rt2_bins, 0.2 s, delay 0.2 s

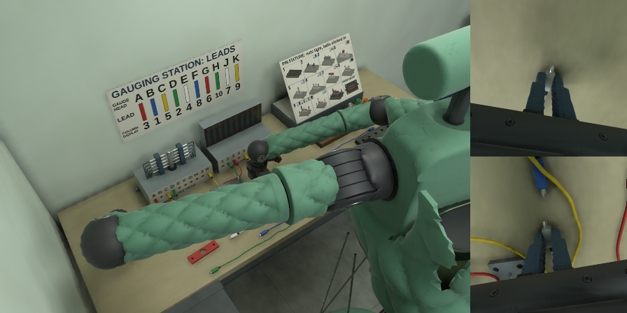R 583 286 20, 0 0 -100, -95 -30 0, 11. L 428 837 21, 0 0 -100, 96 28 0, 11. Base. Camera -453 634 1332, 68 -17 -72, -29 -96 -5

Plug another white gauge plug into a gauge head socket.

0 138 129 173 128 128 159 255 145 109 174 128 128 96 255 128 128 128
